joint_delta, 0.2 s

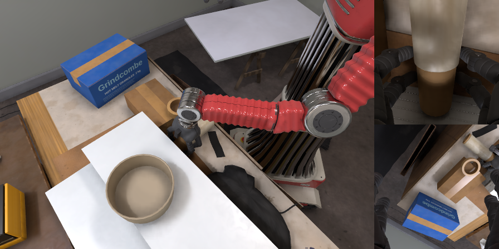R joints 86 5 -70 86 83 -109 -11, 468 54 462, 0 0 -100, 0 100 0, 126, tips 18 -74 147, 18 74 147, -18 74 147, -18 -74 147. L joints 21 20 -14 70 -153 79 149, 527 322 38, 14 -7 -99, -80 58 -15, 52, tips 18 34 147, 18 -35 146, -18 -33 147, -18 32 146. Torso joints 580. Camera 445 760 761, 9 -58 -81, -99 -14 0

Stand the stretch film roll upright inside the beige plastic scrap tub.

L500500500500500500500484t500487497i500517496m500517496r500484496
